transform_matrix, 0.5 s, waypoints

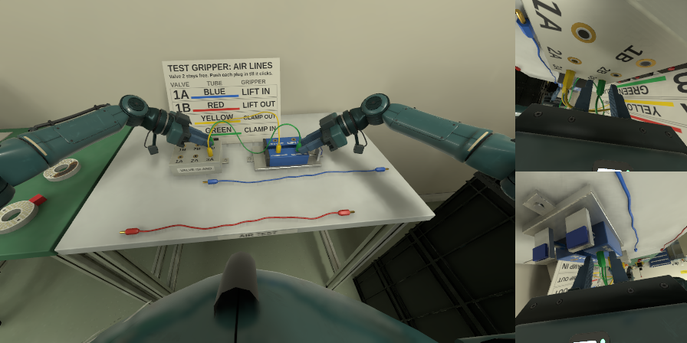R 573 -183 71, 18 75 -64, -97 23 0, 29. L 626 120 70, 23 -74 -63, 96 30 0, 29. Base. Head -4 45. Camera 110 -6 436, 70 -5 -71, -8 -100 0
right matrix: -0.152 -0.972 0.179 0.573 -0.623 0.235 0.746 -0.183 -0.767 0.002 -0.641 0.071; gripper: 0.029
left matrix: -0.190 0.955 0.228 0.626 0.604 0.296 -0.740 0.120 -0.774 -0.003 -0.633 0.070; gripper: 0.029
base: 0.000 0.000 0.000
head: -0.075 0.789

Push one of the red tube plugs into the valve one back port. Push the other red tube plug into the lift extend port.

right matrix: -0.154 -0.979 0.136 0.552 -0.758 0.205 0.619 -0.209 -0.634 -0.008 -0.774 0.132
left matrix: -0.203 0.962 0.180 0.596 0.737 0.271 -0.619 0.157 -0.645 0.007 -0.764 0.132
